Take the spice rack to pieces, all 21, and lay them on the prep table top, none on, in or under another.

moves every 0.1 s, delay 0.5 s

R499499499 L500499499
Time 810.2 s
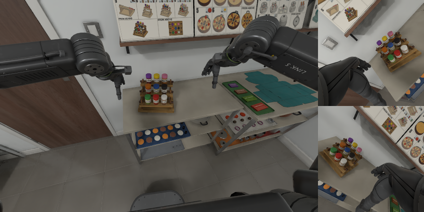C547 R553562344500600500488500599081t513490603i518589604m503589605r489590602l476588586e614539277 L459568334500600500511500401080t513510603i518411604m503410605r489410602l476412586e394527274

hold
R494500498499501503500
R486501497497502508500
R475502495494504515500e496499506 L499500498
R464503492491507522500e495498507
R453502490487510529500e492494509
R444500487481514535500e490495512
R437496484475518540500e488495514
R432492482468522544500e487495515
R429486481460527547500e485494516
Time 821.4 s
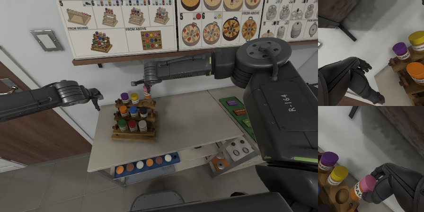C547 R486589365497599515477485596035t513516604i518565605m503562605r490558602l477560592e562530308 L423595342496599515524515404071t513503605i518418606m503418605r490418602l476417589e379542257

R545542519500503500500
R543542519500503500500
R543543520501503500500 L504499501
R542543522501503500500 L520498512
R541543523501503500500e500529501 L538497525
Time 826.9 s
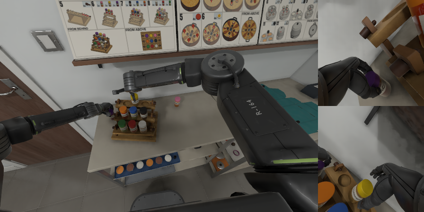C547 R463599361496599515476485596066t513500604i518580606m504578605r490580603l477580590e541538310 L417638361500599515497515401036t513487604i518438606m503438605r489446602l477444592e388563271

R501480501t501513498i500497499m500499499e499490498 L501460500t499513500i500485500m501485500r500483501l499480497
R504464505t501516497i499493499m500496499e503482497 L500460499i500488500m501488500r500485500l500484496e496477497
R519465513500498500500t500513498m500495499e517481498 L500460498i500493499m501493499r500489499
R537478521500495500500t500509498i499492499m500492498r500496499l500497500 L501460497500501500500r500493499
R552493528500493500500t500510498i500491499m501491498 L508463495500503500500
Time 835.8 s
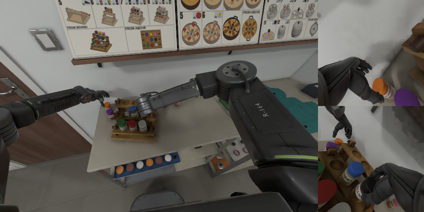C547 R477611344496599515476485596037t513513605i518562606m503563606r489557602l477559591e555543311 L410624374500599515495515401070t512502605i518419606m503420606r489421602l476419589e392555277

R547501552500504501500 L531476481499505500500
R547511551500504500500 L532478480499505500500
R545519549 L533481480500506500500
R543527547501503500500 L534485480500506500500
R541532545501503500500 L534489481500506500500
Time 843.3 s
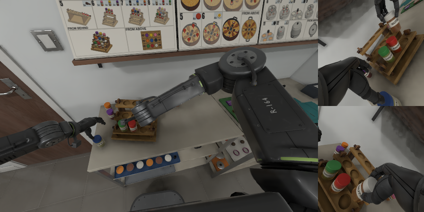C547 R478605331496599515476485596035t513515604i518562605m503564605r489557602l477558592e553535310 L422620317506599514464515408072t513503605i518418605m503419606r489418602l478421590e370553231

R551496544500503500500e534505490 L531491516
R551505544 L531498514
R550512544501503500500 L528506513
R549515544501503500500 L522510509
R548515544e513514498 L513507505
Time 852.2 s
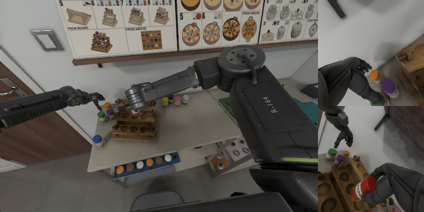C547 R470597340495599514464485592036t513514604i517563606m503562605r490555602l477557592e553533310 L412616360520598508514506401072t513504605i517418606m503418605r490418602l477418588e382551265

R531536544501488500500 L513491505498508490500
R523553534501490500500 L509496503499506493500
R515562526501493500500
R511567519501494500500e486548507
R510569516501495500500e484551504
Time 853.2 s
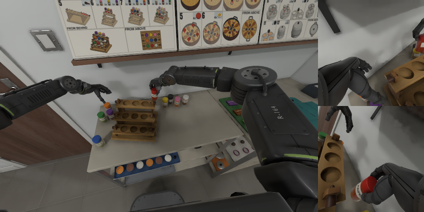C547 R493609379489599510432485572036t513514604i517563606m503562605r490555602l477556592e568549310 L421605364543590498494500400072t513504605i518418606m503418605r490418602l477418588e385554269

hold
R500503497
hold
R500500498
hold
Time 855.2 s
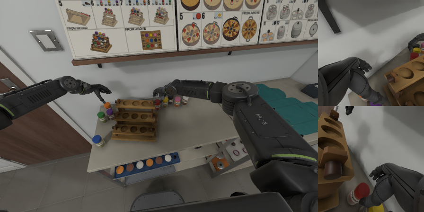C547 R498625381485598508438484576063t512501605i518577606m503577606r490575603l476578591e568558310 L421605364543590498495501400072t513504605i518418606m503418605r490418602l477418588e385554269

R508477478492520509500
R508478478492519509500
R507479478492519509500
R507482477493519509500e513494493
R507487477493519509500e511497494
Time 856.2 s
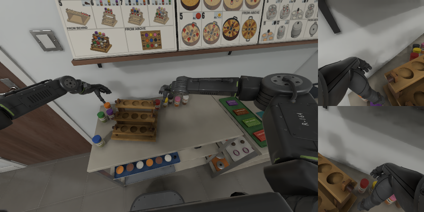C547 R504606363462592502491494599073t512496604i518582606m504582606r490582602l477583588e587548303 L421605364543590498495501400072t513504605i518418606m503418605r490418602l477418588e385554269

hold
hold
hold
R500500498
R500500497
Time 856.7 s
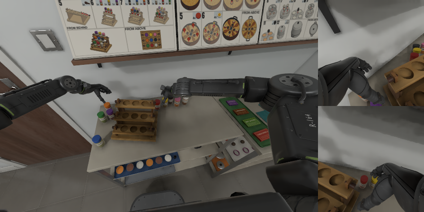C547 R505604359456590503506499600073t512496604i518582606m504582606r490582602l477583588e589548302 L421605364543590498495501400072t513504605i518418606m503418605r490418602l477418588e385554269

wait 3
Ll500502501
Li500499500m500505499r500501500
Lt500503499i498496499m500523493r500517499l500507503
Lt500505499i496494499m501540476r500536487l503528501
Lt500506499i496494499m502537462r502543466l506546484
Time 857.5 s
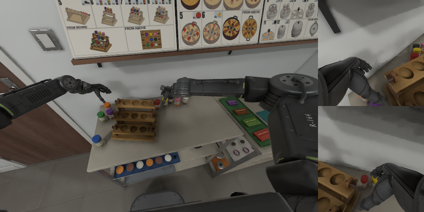C547 R505604358457590503505499600073t512496604i518582606m504582606r490582602l477583588e589548302 L421605364543590498495501400072t513504605i517418606m503418605r490418602l477418588e385553269

Lt500505499r502530458l505540464
Lr502512468l503520463
Lm500502494l500502478
Lm500500496l499498492
Ll500499497
Rm500496499r500499500 Lr500500499
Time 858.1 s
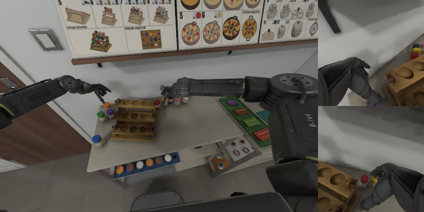C547 R505604358457590503505499600073t512496604i518582606m504582606r490582602l477583588e590548301 L421605364543590498495501400060t513509604i514412604m504461575r490460579l481458584e385553269

Rt500498500i498503499m500482494r500486499l500495502 Ll501500498
Rt500495499i496506498m500464480r501463487l502474503
Rt501494499i496506498m501461463r502455466l506453488
Ri497504499m502475468r501469459l506456465
Rr501487469l505477463
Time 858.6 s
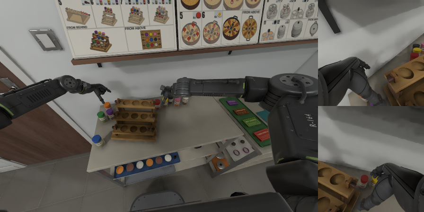C547 R505604358457590503505499600073t512496604i518582606m504582606r490582602l477583588e589548301 L421605364543590498495501400060t513511603i513413605m505463563r492466556l482467552e385553269

Rt500499500m500498494r501498487l501497474
Rm500499495l499501492
Rr500500498l500500498
R496504500t500505501i500495501m500500497r500500497l500500498 L505502498t500490502i499506501
R488511501t500511501i500490501 L513508497t500484502i499511501
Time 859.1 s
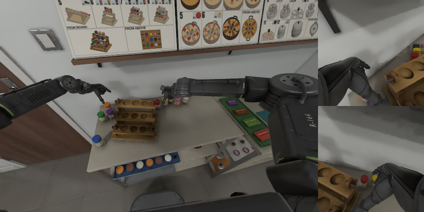C547 R505604358457590503505499600061t513490603i513589604m505538569r491534565l483532568e589548301 L421605364543590498495501400060t513511603i513413605m505463563r492466555l482467550e385553269

R481516501t500513501i500489501l500501498 L519513497t500485501i500512500
R479518502t500513500i500488500 L523515497t500490500i500507499e506501508
R480516501t500511500i500487500 L522514497t500492499i500507499e506500507
R483513501500500500500t500512500i500488500 L520512497t500489500i500511500e506500507
R486509501t500513500i500488500 L516510497t500489500i500512500
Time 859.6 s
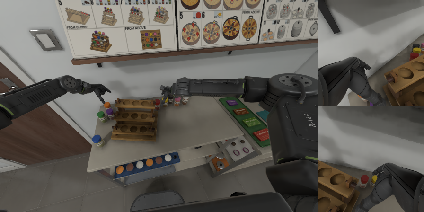C547 R504605359457590503505499600056t513492604i513585605m505537563r492533557l482532552e589548302 L422605364543590498495501400053t513506604i513417606m505463563r492466555l482467550e385553269

R490506500t500511500i500488500 L512507498t500490500i500512500
R494504500t500508500i500488500 L508504498t500491500i500512500
Rt500509500i501488500 Lt500490500i501512500
Rt500510500i500495500 Lt500490500i500506500
Rt500503500 Lt500496500i500505500
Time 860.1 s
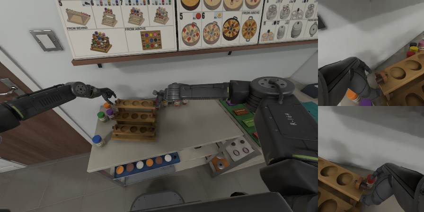C547 R496612359457590502505500600027t513512605i513566605m505537563r492533556l482533550e582553305 L430612363543590498495501400026t513488605i513434605m505463563r492466555l482467550e387554271

Rt500505498i501494498m500500499r500501499l500500499
Rt500508497i502488497m500500497r500500497l500500498 Lt500495498i501508497m500500499r500500499l500500499
Rt500512496i502487496l501500498 Lt501489496i502512495m500500497r500500497l500500498
Rt500508498i501493498m500500497l501500498 Li502511496
R505499498t500505499i500496499m500500497r500500498l501500498 L496499499t501487496i502511496m500500497l501500498
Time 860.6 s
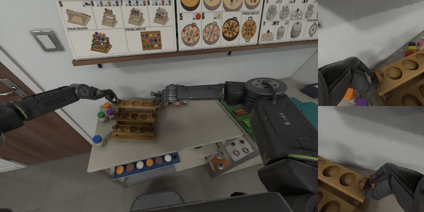C547 R494614360457590503505500600006t513525605i513552606m505537563r492533556l482533550e579554307 L432613363543590498495501400006t513474605i513448606m505463563r492466555l482467550e387555272

R513499498r500500498l500500498 L488499499t501486496i502512496m500500497r500500498l501500498
R521499498m500500497r500500498l500500498 L480499500r500500498
R528500498r500501498 L474499500m500500497r500500498l500500498
R530509502500500499500 L474505489500501502500r500500498l500500498
R529524509500500497500 L477517468500505505500t502487496m500500498r500500498
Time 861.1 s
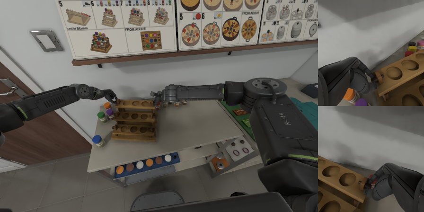C547 R494614360457590503505500600005t513525604i514549605m505537559r492533553l483533548e579554307 L432613363543590498495501400004t513474604i513450605m505463560r492466553l482467548e388555272

R527538516500500495500e500514499 L481527451501508507500m500500498r500500498l500500498
R528546519499500494500e494515502 L484532442501511508500m500500498r500499498
R528548520500500493500t501507498i501493497m500500499r499501499l500501499 L485536442501511508500
R529550521500500493500t500508498i501492497 L487542446501510508500m500500498l500499499e485507468
R526551521500500493500t501509497i502491497m500501498r500501498l500501499 L490550457500507506500e492511480
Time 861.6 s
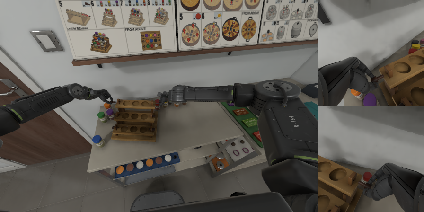C547 R503615360457590503505500600006t513525604i513550606m505537556r492534550l482533546e585555304 L424614362542591498494500400004t512473604i513450605m505463556r492466550l482467546e386557270

R524552519500500494500t501511497i502490497l500501499 L495557474500505504500r499499499e501517497
R517546515500500495500t501512496i502489496m500501498r500501498l500501498 L498556488
R510535509t501512496i501488495 L500546497
R504522503 L500531499
L501516499
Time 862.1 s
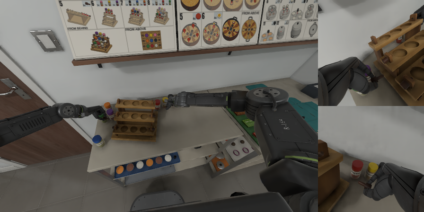C547 R514634369465594502505500600005t513525604i513549605m505537555r491535549l482534545e585561304 L416629340531595495480501402004t513473604i513450605m505463554r492465548l482466544e377559255

Rt501508498i501493498
R500500499t501505499i501496499
Rm500499501r500500501l500500501
Rm500499502
Rl501499502
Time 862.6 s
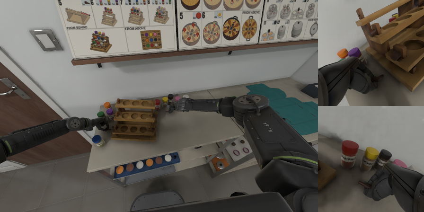C547 R520650373470595501505500600005t513526604i513549605m505538553r492536547l482535543e579569304 L415648335529595493477500403004t513473604i513450605m505463553r491465547l482466543e379567255

hold
L501498499
R501499499
L501498499
hold
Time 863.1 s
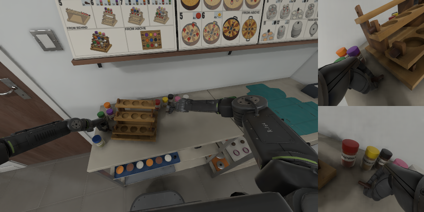C547 R520651374470596501505500600006t514525604i514549605m505537555r492536548l482535544e579570304 L415649336529596493477500403004t513473604i513450605m505463553r491465547l482466543e379568256

hold
R500499499t500504499i500496499r500500501 L501500499t501490497i501510497l500499500
Rt500501500i500499500r500499500 L501502499t500497499i500503499l500499500
Rt500499500i500501500r500500499 Lt500501500i500499500l500501500
R502497499t500499500i500501500r500500499 L501499499t500501500i500499500l500501500
R502487499t500498500i500502500 L501489499t500502500i500498500
R501476497t500497500i500502500e506484501 L502477499t500502500i500498500
R490466484500500502500t500494500i500507500m500500501r500500501l500500501e512481499 L505466504500497498500t501505500i500494500m500500501r500501501l501500501
R479462470500500504500t500492500i500510500m500499504r500498502l500499503e516482496 L509459510499495496500t500508500i499490500m500502503r500502503
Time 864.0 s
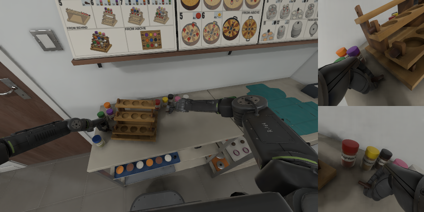C547 R520650374470595501505500600007t514525604i513550606m505537555r492535549l482534545e579570305 L415649336529596493477500403005t512474604i513450605m505463553r491464547l482465543e379568256

R472460459500500506500t499495500i499509500r500497503e518486494 L512457515499493494500t500507500m500501506r500501505l501501504
R471458455500500506500m500500504r500498503l500499503e515487495 L515457519499492493500i500495500m500501506
R471459453500500507500m500500504e513489495 L516457518499492493500m500500505r500500502
R470459452500500507500r500500502e509488497 L516457517499492493500m500499504r500500502l500500501
R470459453500500507500r500500502l500500502 L515464515499493494500l500500501
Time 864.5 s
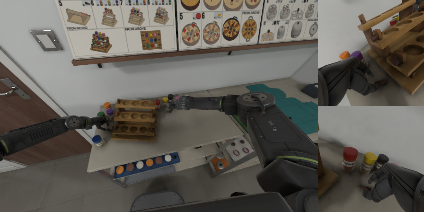C547 R518643371469595502505500600014t513520604i514555606m505537556r492535549l482534545e581566304 L416643336530595494479500402012t513478605i513445606m505463553r491465548l482466544e378565255

R470462456500500506500 L516474512500493494500r500500502l500500501
R470482468500499505500 L518491507r500500502l500500501
R472503481r500501501 L520505503l500500501
R480512491 L516510500l500500501
Lr500500501l501500501
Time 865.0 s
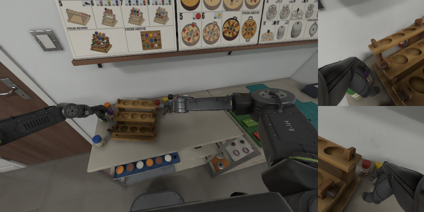C547 R506626353461592503506500600021t512516604i513562606m505536562r492533553l482533549e588561302 L422625344539592496490500401020t512484605i513438606m505464561r491466553l482467547e378558257

Rr500500501
L502499498500500500500
hold
hold
R496504500t500506500i500493500 L506502499t500494500i500507500
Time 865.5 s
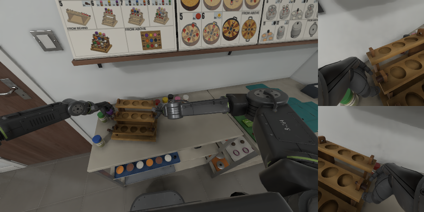C547 R495622343457590502505500600021t512516604i513562606m505536562r492534555l482533550e585562304 L429623347543590498495500400021t512484605i513438606m505463562r491466555l482467549e380557260

R493507500t500511500i500488500 L510504499t500489500i500512500e504498507
R493506500t500512500i500488500 L510503499t500488500i500512500
R496503499t500507500 L506501499t500495500i500507500
Lt500496500i500503500
Rt501502499i501494498 Lt501497499i501506498
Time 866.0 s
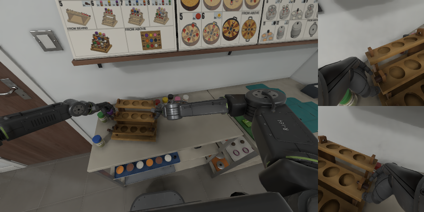C547 R494623343456590502505500600021t512516604i513562606m505536562r492534556l482533550e584562304 L429623347544590498495500400021t512484605i513438606m505463562r491466556l482467550e380557261

Rt501508497i502489496m500500498r500500498l501500498 Lt501492497i502511496m500500498r500500498l500500499
R502500499t501512496i502485495m500500497 L500499499t501489496i502513495m500500497l500500498
R509500498i502486495r500500497e506497498 L493499499t501488496r500500497
R518499498t501513496m500500497l501500498e513494495 L484498499t501487496i502512496m500500497l501500498
R526499497r500500498 L476498500r500500498l501499498
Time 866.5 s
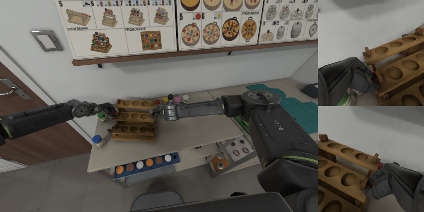C547 R492625343456590502505500600005t512526605i513552606m505536562r492534556l482533550e582564305 L431625347544590498495500400005t512474605i513449606m505463562r491466556l482467550e381557262

R530501498m500500497r500500498l500500498 L475494500i502513495m500500497r500500498
R531506507500500499500 L485477497500499501500r500500498l500500498
R531513516500500497500m500500497r500500498l500500498 L501461491500498501500m500500497r500500498l500500498
R532517523500501496500 L524464478500496503500
R533518526500501496500m500500498r500500498l500501498 L542480465499494504500t502487496m500500498r500499498l500499498
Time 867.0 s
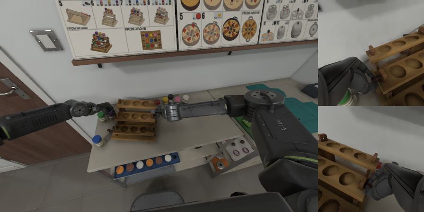C547 R495625343456590502505500600004t513526604i513550605m505537558r492533553l483533548e584563304 L429624347544590498495500400004t513474604i513450605m505463559r491466553l482467547e380557261

R532518526500500496500e504498498 L552502458499493504500m500500498r500499498
R531518526500500496500m500501498r500501498 L554518456500492504500
R530517527500500496500 L553528457500493504500
R529517528500500496500 L551532458500493503500m500499499r500499499l500499499e509524515
R530518528500500495500r499501499l500501499 L550532458500493503500e513526520
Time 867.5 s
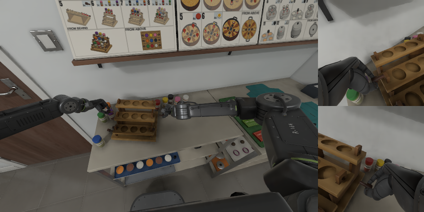C547 R508629348459591502505500600004t512526604i513550605m505537555r492533550l482533545e591563300 L427615343542591499498500400004t512474604i513451605m505463555r492466550l482466544e377554256

R531519528500500495500 L550532458500493503500
R530518527500501495500 L548533458500492503500
R528518525500501496500 L546536458500493503500
R523519520 L544540460500493503500e532544527
R517521513501500498500t502513496r500501500 L540543464500494503500e535545524
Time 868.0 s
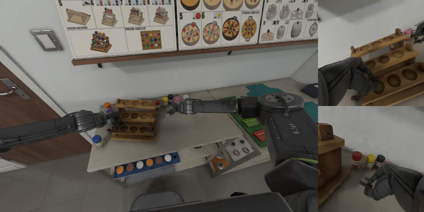C547 R521637360464593502505500600005t512526604i513549605m505538553r492534548l482534544e593562299 L448623326535593502508499400004t513474604i513451605m506462553r492465548l482465543e377557257

R509519506 L528540475e530537516
R503516502 L515533486
R500509500 L505521494
hold
hold
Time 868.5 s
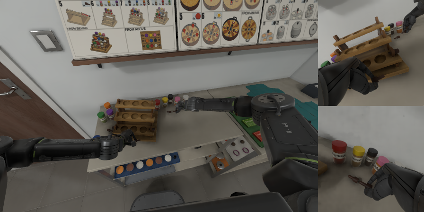C547 R532645370469595501505501600005t512526604i513549605m505538553r491535547l482535543e590564300 L467639309530595505519499402005t513474604i513451605m506462553r492465547l482465542e386572266

hold
L500500500
hold
Rt501507498i501493498 L500500499t501493498i501506498
R499499499t501500500i500499500 L500501499t499500500i500501500
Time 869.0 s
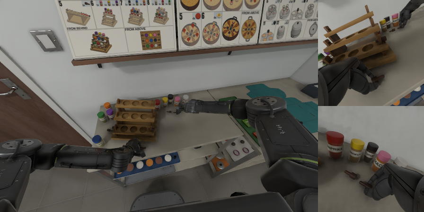C547 R533650372470595502505500600005t513526604i513549605m505538553r491536547l482535543e588567301 L473650304529595506521500402005t513474604i513451605m506462553r492465547l482465542e394583270

Rt500499500i500501500 L500502499t500501500i500499500
R500500499t500498500i500501500 Lt500502500i500499500
R501494498t500498500i500502500 L500495499t501502500i500498500
R501484497t500498500i500503500 L499484499t500502500i499497500
R493476488t500492500i500510500m500499504r500500501l500500501e508485499 L490471504501501500500t500508500i499490500m500502503r500500501l500501503
R480476472500500502500i500510500r500498505l500498504e511488496 L474462512501503498500i500490500m500501503r500501505l500501502
R468478458500500504500m500499506l500499503 L459458520501506497500m500500505l501502505
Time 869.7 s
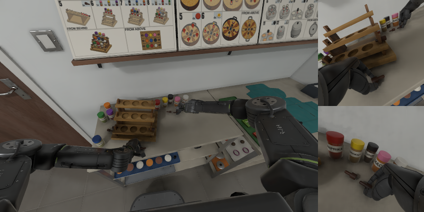C547 R533650372470595502505500600007t513525604i513551606m505538553r491536547l482535543e588568301 L472650305529595506521500402007t512475604i513450606m506462553r492465547l482465542e394583270

R462480450500500505500t500498500m500500505r500499503 L449460525500508496500t500502500m500500505r500501503l500501502
R459480447500500505500m500500505r500500502l500500501 L444465528500509495500m500500505r500500502l501502503e465453460
R459479447500500505500r500500502l500500501 L442469531500509495500i500499500m500501504r500500502l500501502
R458478447500500506500l500500501 L441472533501509494500
R458480446500500506500r500500502l501500501e494506503 L441474534501509494500r500500502l500500501
